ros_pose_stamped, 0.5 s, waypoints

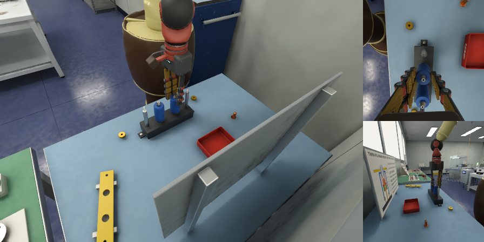R 427 -253 945, 0 0 -100, 100 -6 0, 35. Camera 785 -571 1377, -46 45 -76, 67 74 4
pose: {position: {x: 0.4268, y: -0.2534, z: 0.9445}, orientation: {x: -0.727, y: -0.686, z: 0.000, w: 0.001}}
gripper: {position: 0.0347}

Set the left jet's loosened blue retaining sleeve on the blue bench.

pose: {position: {x: 0.4268, y: -0.2533, z: 0.9474}, orientation: {x: -0.562, y: -0.827, z: 0.000, w: 0.001}}
gripper: {position: 0.0260}
